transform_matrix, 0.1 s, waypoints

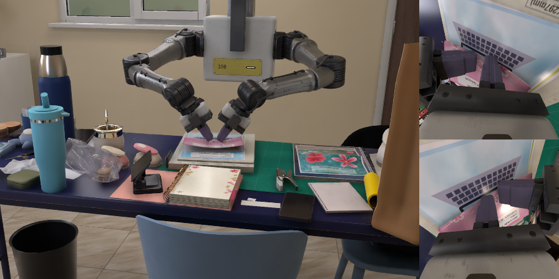R 621 -21 807, -8 54 -84, -11 83 55, 0. L 608 18 803, 7 -54 -84, -11 83 -55, 0. Camera 1995 237 1244, -94 -17 -31, -19 98 1
right matrix: -0.991 -0.107 -0.077 0.621 -0.132 0.829 0.543 -0.021 0.006 0.549 -0.836 0.807; gripper: 0.000
left matrix: -0.992 -0.106 0.073 0.608 -0.129 0.829 -0.544 0.018 -0.003 -0.549 -0.836 0.803; gripper: 0.000

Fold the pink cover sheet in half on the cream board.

right matrix: -0.991 -0.113 -0.077 0.616 -0.137 0.832 0.537 -0.023 0.003 0.543 -0.840 0.809
left matrix: -0.992 -0.109 0.068 0.606 -0.128 0.832 -0.539 0.017 0.002 -0.544 -0.839 0.795
